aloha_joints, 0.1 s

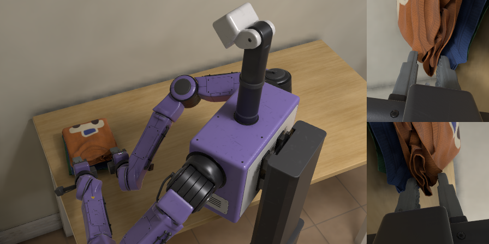R joints 78 -18 56 71 -92 -132 94, 505 42 71, 75 -52 -41, 33 -24 91, 28. L joints 22 51 131 104 -144 -19 -65, 582 152 71, 75 -52 -41, -34 23 -91, 28. Torso joints 789. Base. Camera -351 963 1466, 38 -60 -70, -83 -55 3
[0.378, 0.888, 2.293, 1.810, -2.522, -0.332, -1.128, 0.30, 1.364, -0.306, 0.985, 1.235, -1.613, -2.299, 1.636, 0.30, 0.789, 0.000, 0.000, 0.000]

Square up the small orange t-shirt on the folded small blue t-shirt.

[0.326, 0.933, 2.324, 1.860, -2.541, -0.320, -1.111, 0.30, 1.347, -0.329, 1.000, 1.236, -1.578, -2.361, 1.681, 0.30, 0.789, 0.000, 0.000, 0.000]
